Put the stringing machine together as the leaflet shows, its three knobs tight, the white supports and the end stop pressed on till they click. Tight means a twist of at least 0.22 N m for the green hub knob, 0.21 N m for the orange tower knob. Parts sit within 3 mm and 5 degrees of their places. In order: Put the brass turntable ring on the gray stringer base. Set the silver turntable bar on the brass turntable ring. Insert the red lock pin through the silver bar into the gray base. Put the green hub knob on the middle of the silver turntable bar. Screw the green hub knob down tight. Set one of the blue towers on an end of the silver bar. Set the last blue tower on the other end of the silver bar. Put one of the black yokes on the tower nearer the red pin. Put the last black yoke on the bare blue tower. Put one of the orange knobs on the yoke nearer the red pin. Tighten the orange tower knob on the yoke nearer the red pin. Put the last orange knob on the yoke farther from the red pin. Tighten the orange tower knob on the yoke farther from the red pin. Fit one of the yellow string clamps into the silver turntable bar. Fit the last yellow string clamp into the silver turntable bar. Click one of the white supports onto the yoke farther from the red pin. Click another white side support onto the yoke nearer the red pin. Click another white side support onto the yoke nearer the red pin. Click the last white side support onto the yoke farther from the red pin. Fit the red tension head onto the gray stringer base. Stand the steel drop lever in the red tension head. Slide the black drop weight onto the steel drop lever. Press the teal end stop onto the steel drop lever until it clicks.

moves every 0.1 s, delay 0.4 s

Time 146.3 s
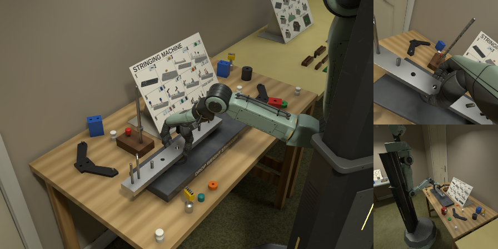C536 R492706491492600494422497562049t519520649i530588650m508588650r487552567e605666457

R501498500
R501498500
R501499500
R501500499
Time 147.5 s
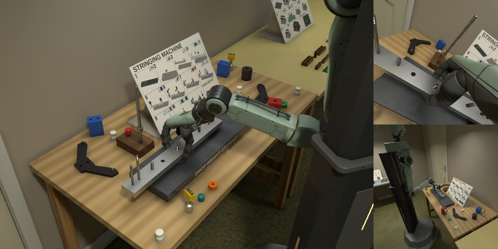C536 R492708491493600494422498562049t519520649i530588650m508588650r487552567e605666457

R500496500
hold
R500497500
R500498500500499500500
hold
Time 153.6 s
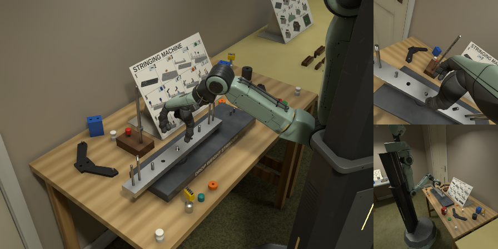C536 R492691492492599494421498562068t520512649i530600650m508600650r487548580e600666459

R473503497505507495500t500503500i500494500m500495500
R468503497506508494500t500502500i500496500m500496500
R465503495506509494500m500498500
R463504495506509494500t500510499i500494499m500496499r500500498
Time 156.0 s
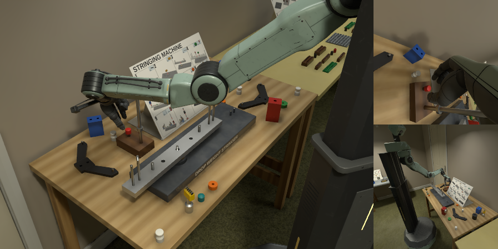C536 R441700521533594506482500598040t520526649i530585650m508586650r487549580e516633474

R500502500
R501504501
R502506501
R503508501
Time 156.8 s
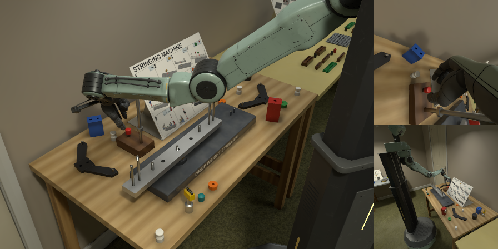C536 R441701522533594507483499598040t520526649i530585650m508586650r487549580e516633474

R503511501
R503511502
R503510502
R503509501
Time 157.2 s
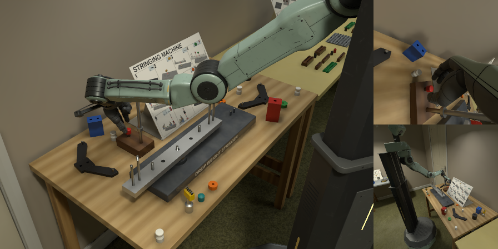C536 R443706523533594506483499598040t520526649i530585650m508586650r487549580e516634475

R503507501
R503505501
hold
hold
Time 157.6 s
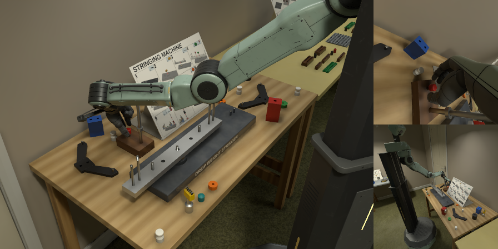C536 R444711523533594506483499598040t520526649i530585650m508586650r487549580e517634475

R500500500
hold
hold
Rt500502500i500497500m500498500
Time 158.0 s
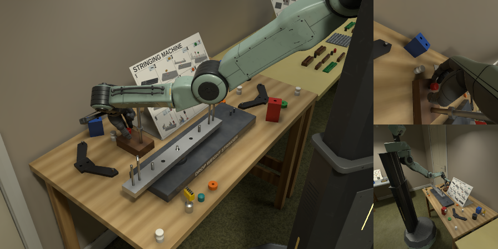C536 R445713524533594506483499598040t520526649i530585650m508586650r487549580e517634475

R500500499t500505500i500494500m500495500
Rt500505500i500494500m500495500
Rt500505500i500494500m500495500
Rt500504500i500494500m500495500
Rt500504500i500494500m500495500
Rt500504500i500493500m500495500
Rt500504500i500493500m500495500
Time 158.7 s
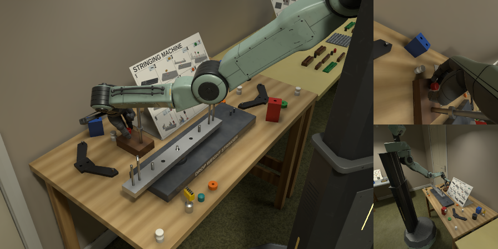C536 R445713524533594507483499598029t520531649i530579650m508581650r487549580e517634475

Rt500505500i500498500m500494500
Rt499500500i500500499m500494500
Rt500502500i500496499m500499500
Rt500507498i499493498m500498498r500500499
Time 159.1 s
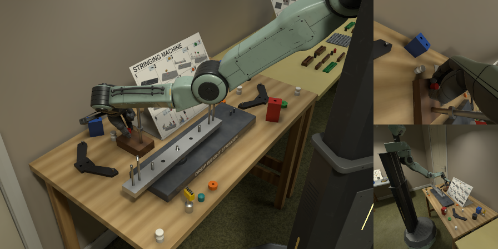C536 R445713524533594507483499598018t520536649i531572651m508574650r487549580e517634475

Rt501511497i499492498m500497497r500500496
Rm500496498
Rr500500496
Rr500500497
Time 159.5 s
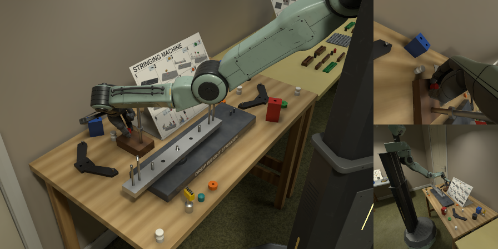C536 R445713524533594507483499598014t520537649i531570651m508571650r487549580e517634475

Rr500500497
Rr500500497
Rr500501497
hold
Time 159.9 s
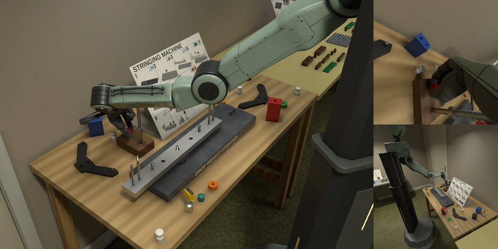C536 R445713524533594507483499598013t520538649i531570651m508571650r487549575e517634475

Rr500501497
hold
hold
Rr500502499
hold
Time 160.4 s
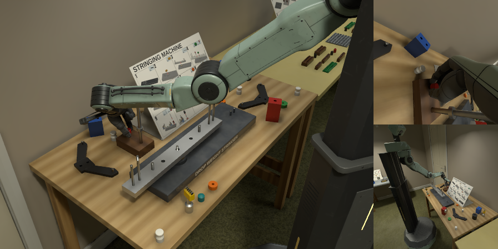C536 R445713524533594507483499598013t520538649i531570651m508571650r487549571e517634475

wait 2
R501498500
R501496500
R501494500
R501493499
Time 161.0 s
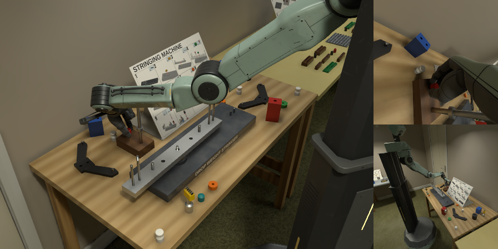C536 R445713524533594507483499598013t520538649i531570651m508571650r487552568e517634475

R500491499
R500490499
R500489500
R501489500
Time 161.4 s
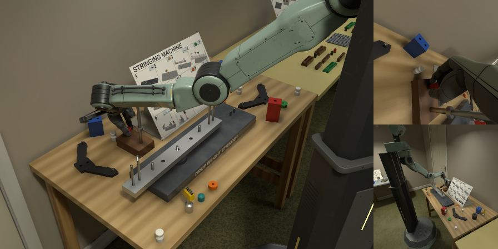C536 R445711524533594507483499598013t520538649i531570651m508571650r487552568e518636475

R500489500
R500490501
R500489501
R500489501
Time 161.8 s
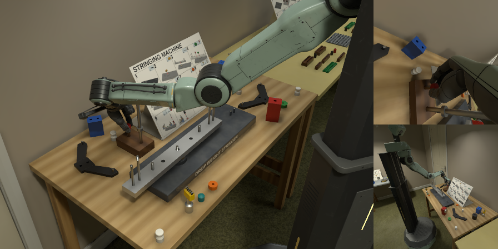C536 R445707523533594507482499598013t520538649i531570651m508571650r487552568e519637475

R500490500
R500490500t502510497i498493498m500495498r500500499
R501491500
R500492500
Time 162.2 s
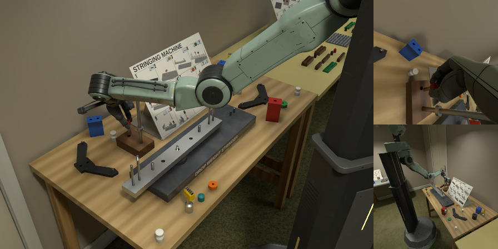C536 R445702524533594506483499598013t520538649i531569650m508571650r487552568e520637475

R500494500t502511497
R500495499
R501497499
Rt502512497
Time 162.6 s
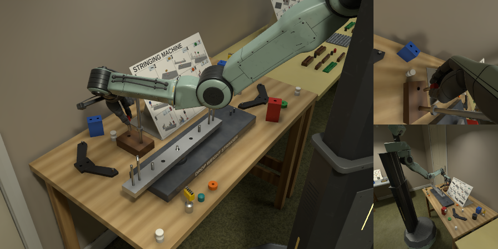C536 R445698524533594507483499598012t520538648i531569651m508570650r487552567e521638475

hold
Ri499492497
hold
Rt502514496i498491497m499494497
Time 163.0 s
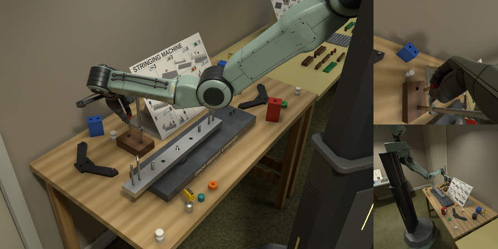C536 R445697523533594507483499598012t520538648i531569651m508570650r487552567e521638475

R499499497499499499500t502520494i497489496m499492496r500500501
R498499494m499491496
R496498490497498498500t502521493i497488495
R495498485495497497500m500491496
R492496479494496496500t502521493i498487496r500500499
